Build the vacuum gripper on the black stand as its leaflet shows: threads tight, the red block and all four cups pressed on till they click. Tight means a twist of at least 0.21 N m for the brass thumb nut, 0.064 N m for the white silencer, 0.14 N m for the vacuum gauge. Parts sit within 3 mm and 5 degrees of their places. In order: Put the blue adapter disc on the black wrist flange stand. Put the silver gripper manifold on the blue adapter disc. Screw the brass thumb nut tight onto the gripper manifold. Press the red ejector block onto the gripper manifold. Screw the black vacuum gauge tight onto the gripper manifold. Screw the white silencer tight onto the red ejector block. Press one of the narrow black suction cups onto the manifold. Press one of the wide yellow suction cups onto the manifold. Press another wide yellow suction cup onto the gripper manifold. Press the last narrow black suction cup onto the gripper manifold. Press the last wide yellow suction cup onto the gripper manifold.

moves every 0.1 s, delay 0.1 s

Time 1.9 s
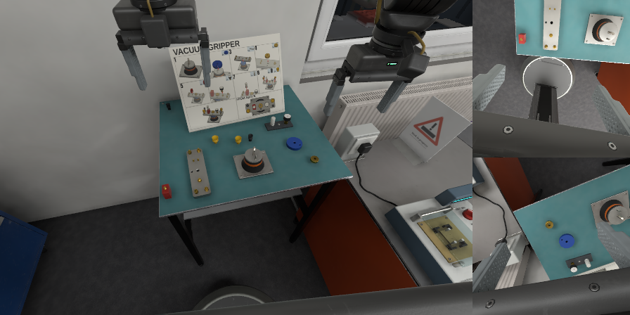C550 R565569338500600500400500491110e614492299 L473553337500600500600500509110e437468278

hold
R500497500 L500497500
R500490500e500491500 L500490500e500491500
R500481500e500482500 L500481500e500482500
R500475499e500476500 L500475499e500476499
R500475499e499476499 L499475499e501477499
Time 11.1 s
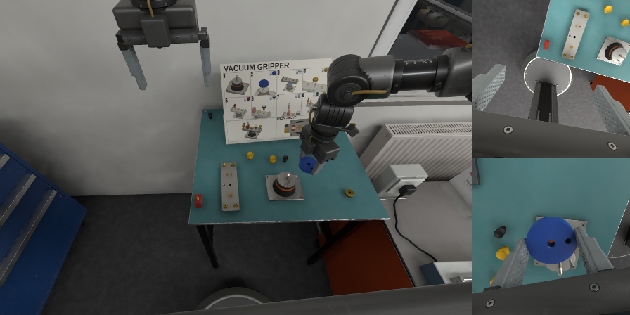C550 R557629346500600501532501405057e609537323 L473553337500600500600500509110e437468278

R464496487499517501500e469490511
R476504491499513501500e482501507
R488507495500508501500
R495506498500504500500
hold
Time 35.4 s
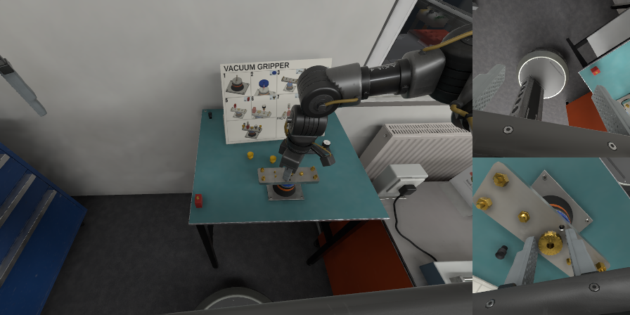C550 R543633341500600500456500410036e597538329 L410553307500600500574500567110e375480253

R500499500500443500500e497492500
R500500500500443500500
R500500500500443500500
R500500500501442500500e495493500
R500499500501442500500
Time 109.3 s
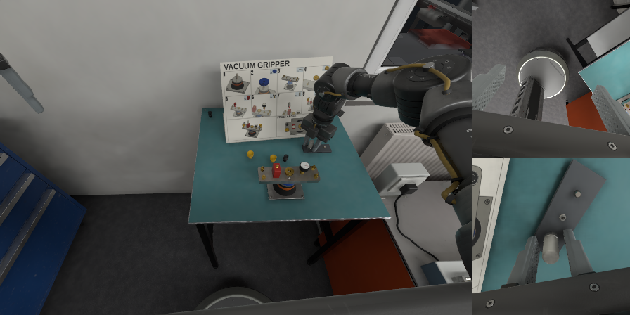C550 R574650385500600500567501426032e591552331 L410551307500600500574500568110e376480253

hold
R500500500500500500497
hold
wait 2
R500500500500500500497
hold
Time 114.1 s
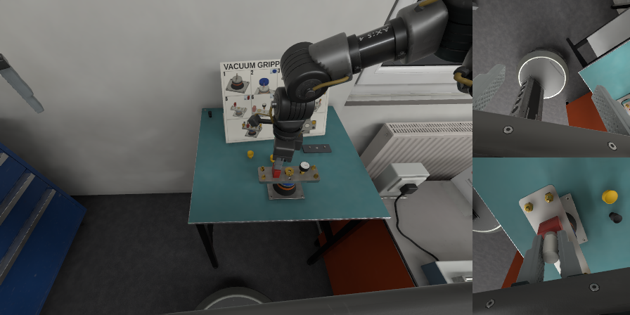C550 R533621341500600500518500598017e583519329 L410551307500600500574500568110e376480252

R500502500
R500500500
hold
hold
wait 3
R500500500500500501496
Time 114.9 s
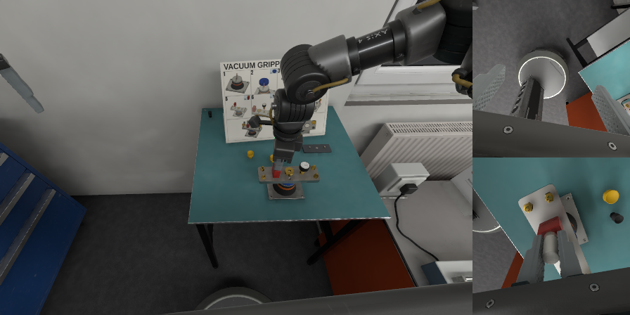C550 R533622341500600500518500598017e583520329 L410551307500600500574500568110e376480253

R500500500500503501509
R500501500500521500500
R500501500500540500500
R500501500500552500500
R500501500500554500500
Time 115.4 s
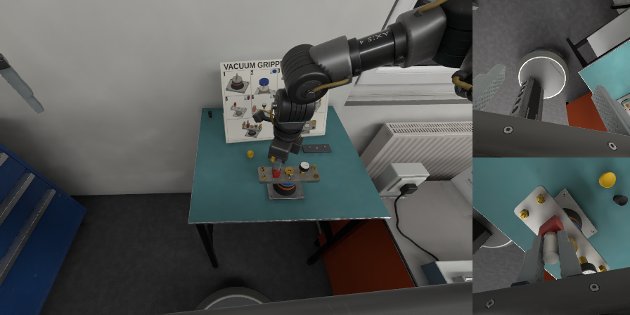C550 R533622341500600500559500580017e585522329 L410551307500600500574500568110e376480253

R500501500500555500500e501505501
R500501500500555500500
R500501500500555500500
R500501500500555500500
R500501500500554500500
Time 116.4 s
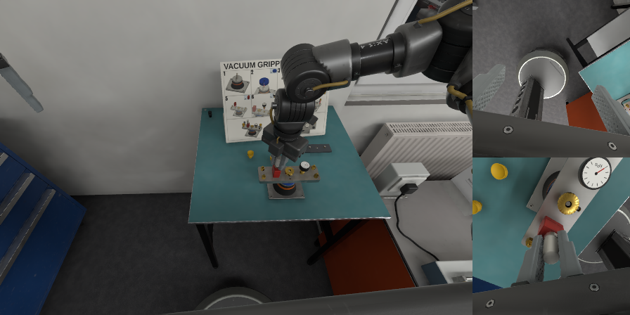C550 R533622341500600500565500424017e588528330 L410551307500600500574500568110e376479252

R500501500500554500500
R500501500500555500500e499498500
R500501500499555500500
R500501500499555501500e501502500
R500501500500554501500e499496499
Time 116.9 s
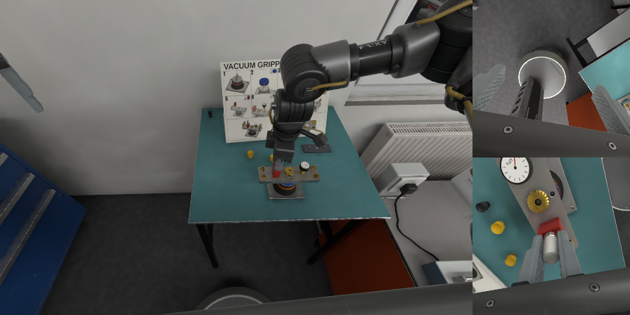C550 R533622341500600500466500406017e587529330 L410551307500600500574500567110e376480252

R500501500500555500500
R500500500500555500500
R500500500500551500500e502506501
R500500500500533500500
R500500500500514500500
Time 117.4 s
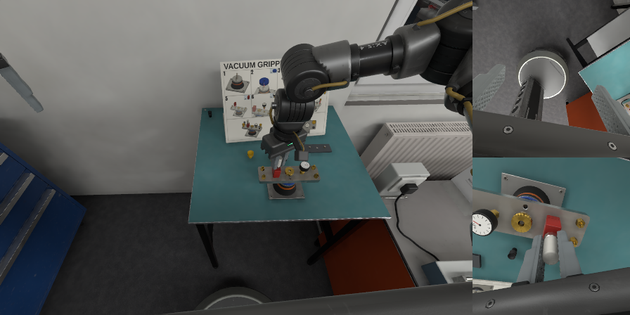C550 R533622341500600500409500460017e588530330 L410551307500600500574500568110e376480252

hold
hold
R500500500500500500510
R500500500500500500509
hold
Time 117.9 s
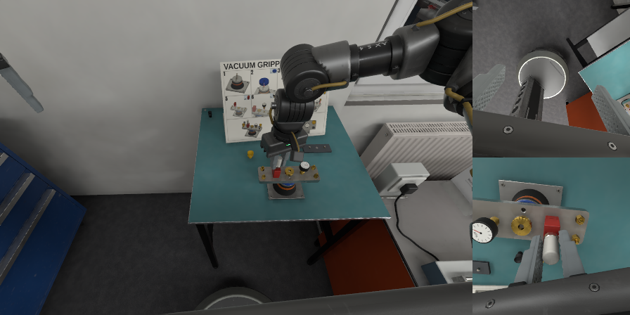C550 R533622341500600500406500465026e588530330 L410551307500600500574500568110e376480252

hold
R500500500500496500500
R500500500500479500500
R500499500500459500500
R500498500500448500500e498492499
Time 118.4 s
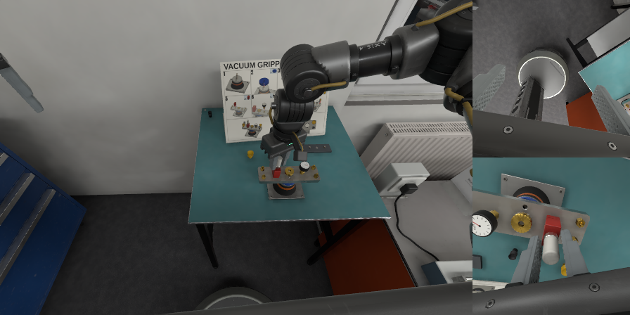C550 R533622342500600500420500440025e587529330 L410551307500600500574500568110e376480252

R500499499500445500500
R500499499500444500500e497489498
R500500499500444500500
R500499500500444500500
R500500500500445500500
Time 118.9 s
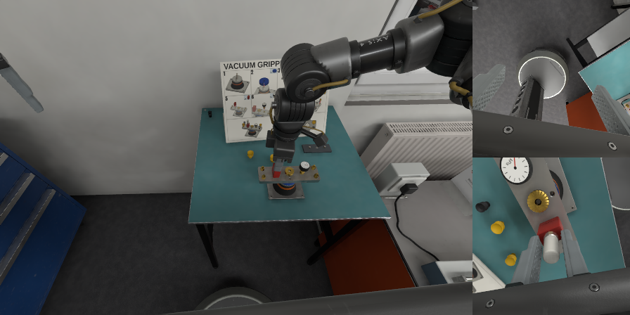C550 R533622341500600500503500400025e586525330 L410551307500600500574500568110e376480252

R500500501500445500500e496491499
R501500500500445500500
R500500500500444500500
R500500499500445500500
R500499500500444500500e495491498
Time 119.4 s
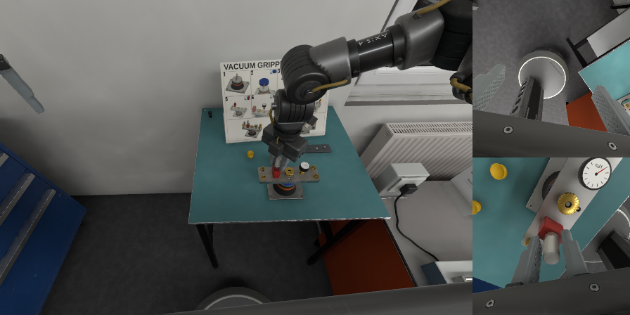C550 R533622341500600500584500446025e585522329 L410552307500600500574500567110e376480253

R501499500500445500500
R500500500500445500500
R500500500500445500500e496491498
R500500500500445500500
R500500500500445500500
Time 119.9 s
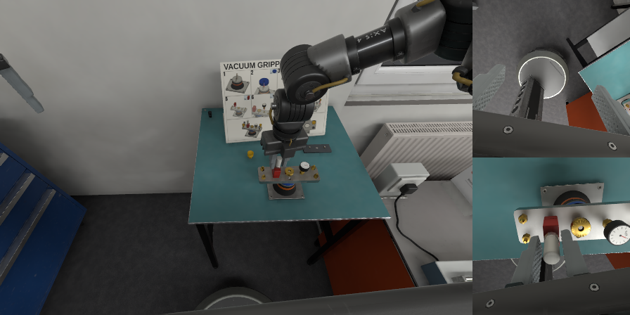C550 R533622341500600500596500528025e582519328 L410551307500600500574500568110e376480252

R500500500500444500500
R500500500500445501500e502501500
R500500500500445501500
R501500500500445500500
R500499500500445500500e500501500
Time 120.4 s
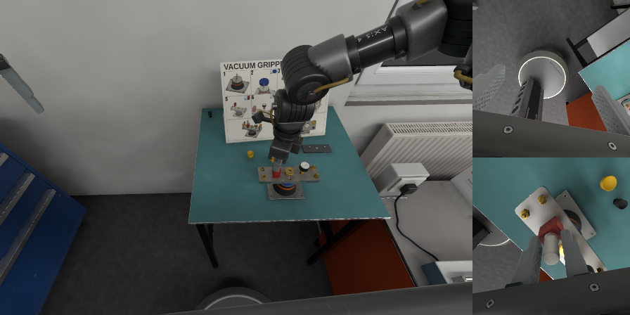C550 R533622341500600500531500595025e582517328 L410551307500600500574500568110e376480252

R499499499500444500500
R500500499500445500500
R501500500500445500500e498499500
R500500500500445500500e502504501
R500500500500448500500
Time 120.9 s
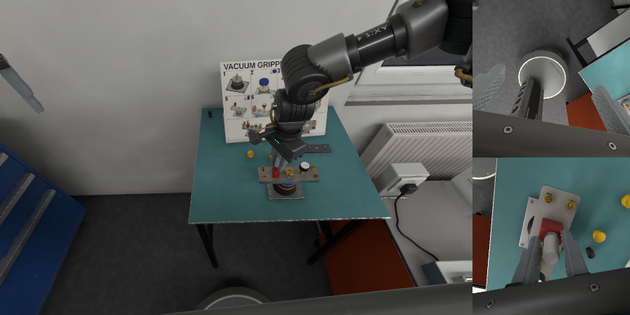C550 R533622341500600500440500580025e581516328 L410551307500600500574500568110e376480253

R500500500500466500500
R500500500500485500500
hold
hold
R501500500500501500497
hold
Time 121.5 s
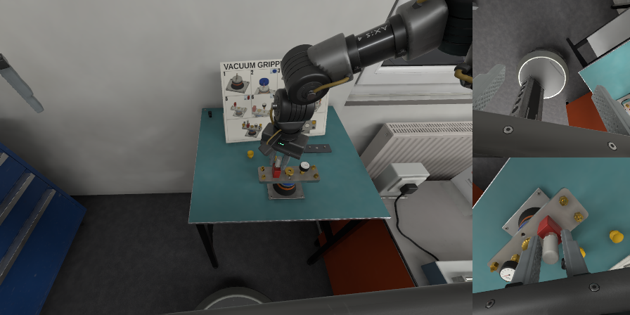C550 R533622341500600500413500549025e582517328 L410551307500600500574500568110e376480252

hold
R500500500500500500497
hold
R500500500500500500497
hold
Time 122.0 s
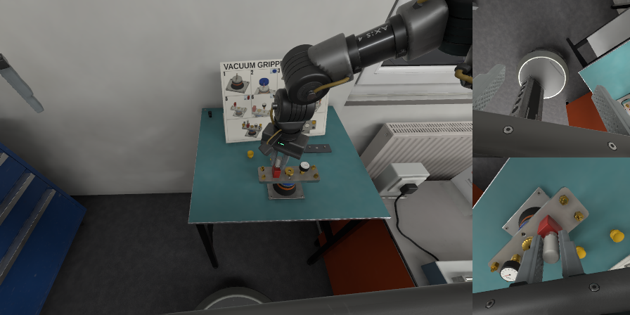C550 R533622341500600500413500550017e582517328 L410551307500600500574500568110e376480252

R500500500500500500497
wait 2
R500500500500503500496
R500500500500521500509
R500500500500541500500
R500501500500553500500
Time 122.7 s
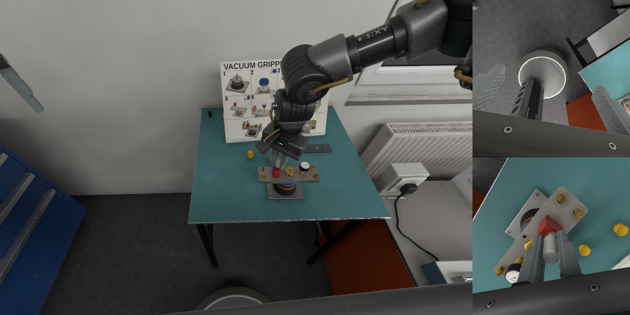C550 R533622341500600500430500571016e583518328 L410551307500600500574500568110e376480252

R500501500500555500500
R499501500500556500500
R499501500500555500500e503507502
R499501500500555500500
R499501500500555500500
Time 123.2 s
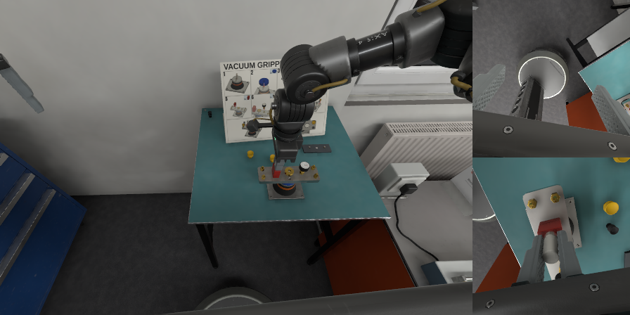C550 R533622341500600500509500600017e584522329 L410551307500600500574500568110e376480253

R499501500500555500500
R499501500500556500500e503507501
R500501500501555500500
R500501500501555500500
R500501501500555500500
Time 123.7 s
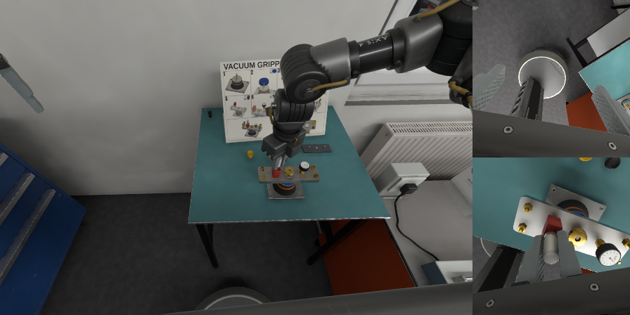C550 R533622341500600500587500549017e586525330 L410551307500600500574500568110e376480253

R500501501500556500500e502505501
R500501501500555500500
R500501501501555500500
R500501501500556500500
R500501501500555500500e499498500
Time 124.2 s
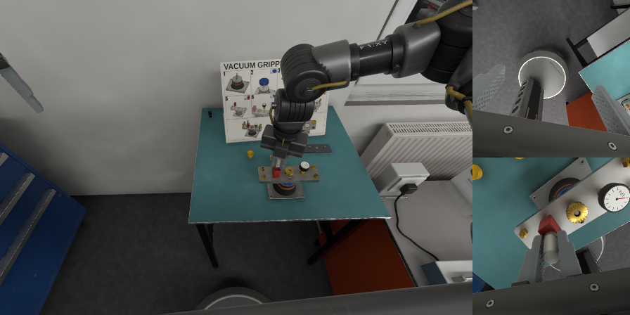C550 R533622341500600500590500457017e587529330 L410551307500600500574500568110e376480253

R500501501500556500500e498493499
R500501500501555500500
R500501500500555500500
R500501500500555500500e500502501
R500501500500556500500e497495500
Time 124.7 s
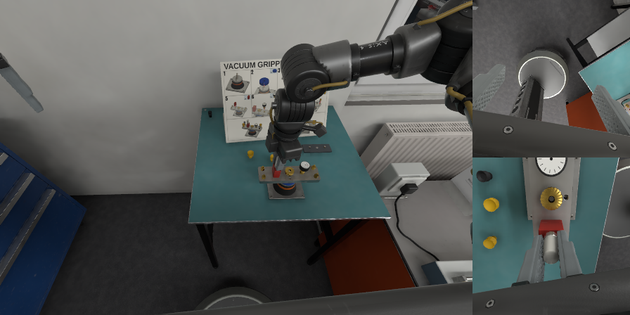C550 R533622341500600500506500400017e588530330 L410551307500600500574500568110e376480252

R500501500500555500500
R500501500500556500500
R500501500500555500500e502507501
R500501500500556500500e501501500
R500501500500552500500e498494499
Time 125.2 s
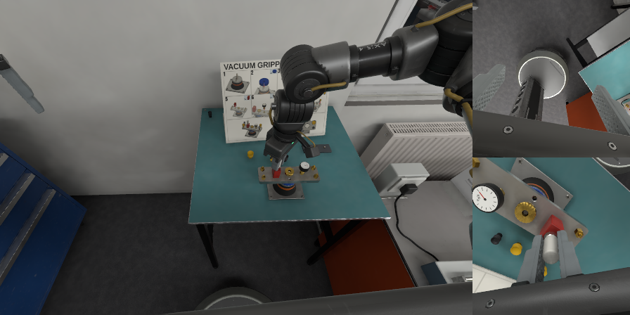C550 R533622341500600500422500438017e587530330 L410551307500600500574500568110e376480252

R500501500500534500500
R500501500500514500500
hold
hold
hold
R500501500500500500510
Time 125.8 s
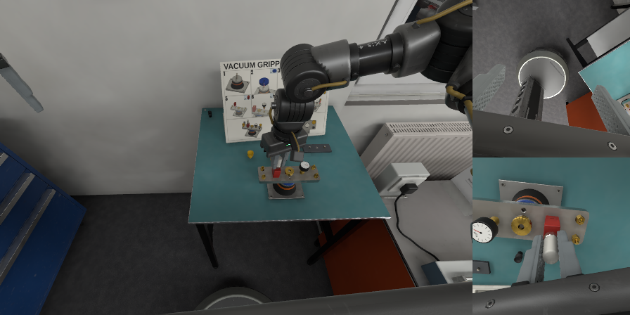C550 R533622342500600500406500465017e587529330 L410551307500600500574500568110e376479253

R500501500500499500509
hold
hold
hold
hold
hold
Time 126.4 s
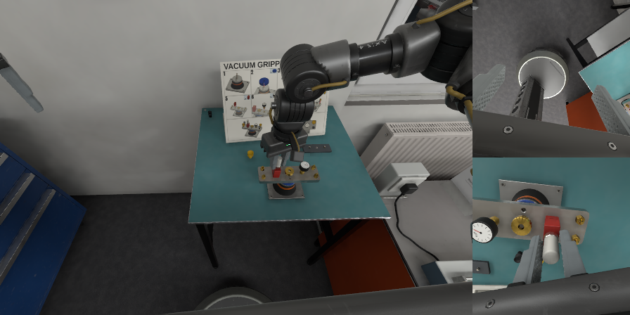C550 R533622342500600500407500464026e587529330 L410551307500600500574500568110e376479252

R500500500500500500500
R500500499500488500500
R500499499500466500500e498493499
R500498500500448500500
R500498500500441500500
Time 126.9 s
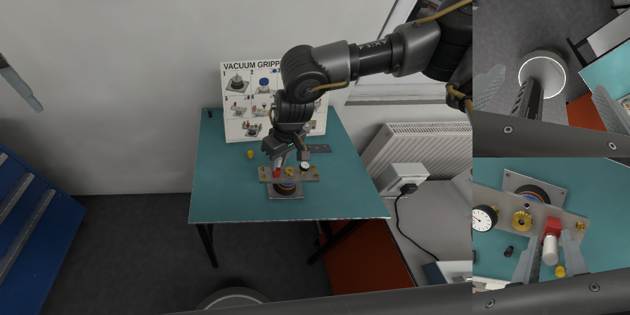C550 R533622341500600500428500431026e587527330 L410551307500600500574500568110e376480252

R500499500500441500500e497492499
R500500500500441500500
R500500500500441500500
R501500500500441500500e496491498
R501499500500440500500
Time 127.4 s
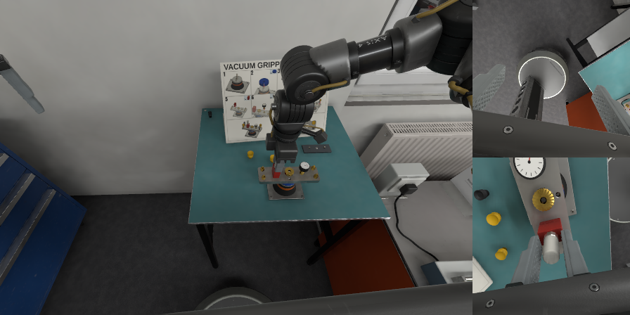C550 R533623341500600500512500401026e586525330 L410552307500600500574500567110e376480253

R500499500500441500500
R500499500500441500500e495491498
R500500500500441500500
R500500500500441500500
R500500500500440500500e495492498
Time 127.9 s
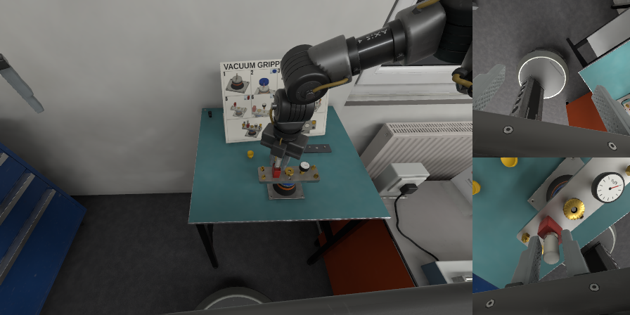C550 R533622341500600500595500470026e583519329 L410551307500600500574500568110e376480252

R500500500500442500500
R500500499500441500500
R500500499500441500500e502500500
R500500500500441500500
R500500500500440500500
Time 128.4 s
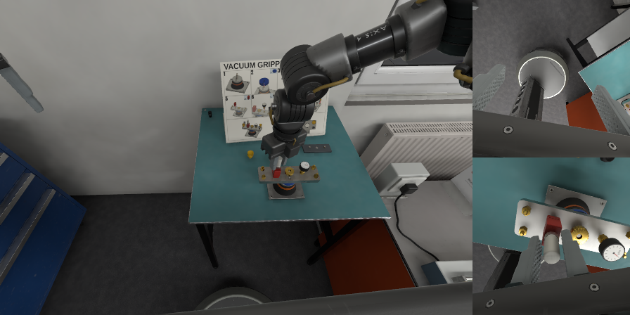C550 R533622341500600500576500565026e582517328 L410551307500600500574500568110e376480252

R500500500500441500500e501500500
R500500500500440500500
R500500500500441500500
R500499500500441500500e500499500
R500500499500441500500e503504501
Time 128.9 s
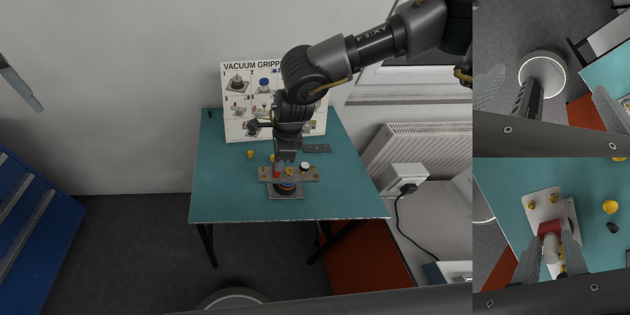C550 R533622341500600500492500600026e581516328 L410551307500600500574500568110e376480252

R501500500500441500500
R501500500500440500500
R500499500500453500500
R500500499500475500500
hold
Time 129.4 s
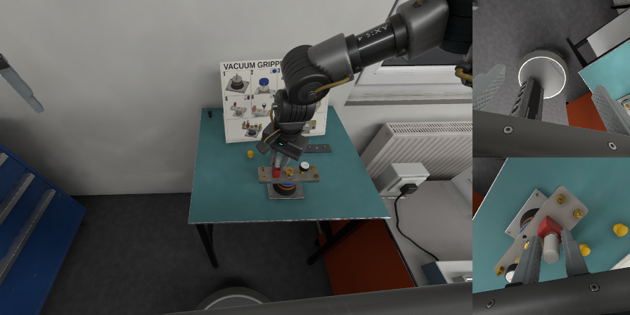C550 R533622341500600500415500553026e581516328 L410551307500600500574500568110e376480252

R500500500
hold
R500500500500500500497
R500500500500500500496
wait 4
R500500500500500500497
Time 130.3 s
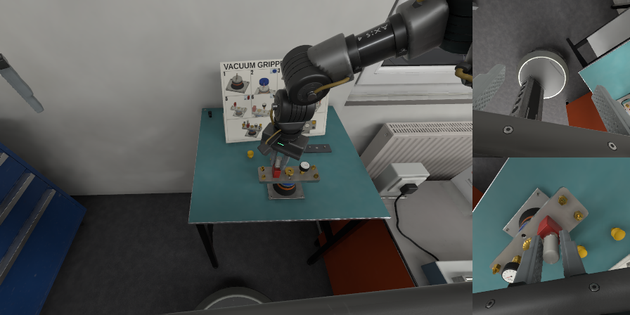C550 R533622341500600500415500553022e581516328 L410551307500600500574500568110e376480252

hold
R500500500500500500497
hold
R500500500500504500500
R500500500500523500500
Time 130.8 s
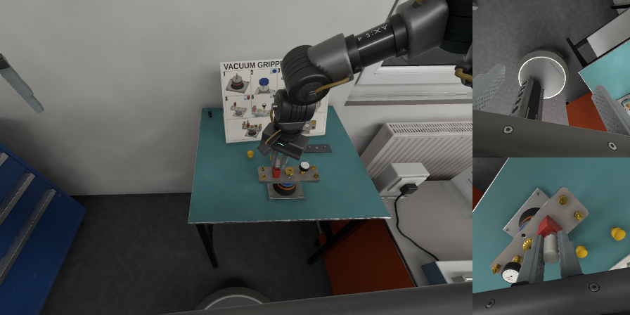C550 R533622341500600500415500553017e581516328 L410551307500600500574500568110e376480253

R500501500500544500500
R500501500500556500500e503507502
R500502500500558500500
R500502500500559500500
R500502500500559500500
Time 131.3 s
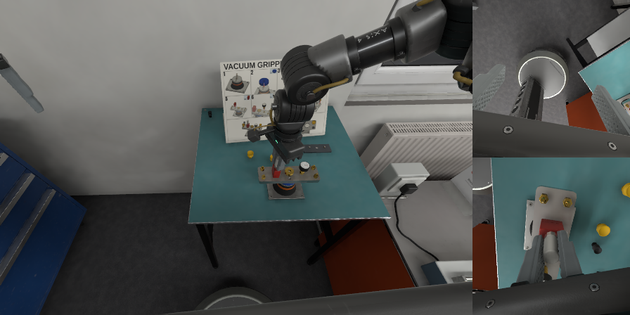C550 R533622341500600500469500595017e582519329 L410551307500600500574500568110e376480253

R500502500500560500500e504508502
R500502500500559501500
R500502500500559501500
R500502500500560500500
R500502500500559500500e502508502
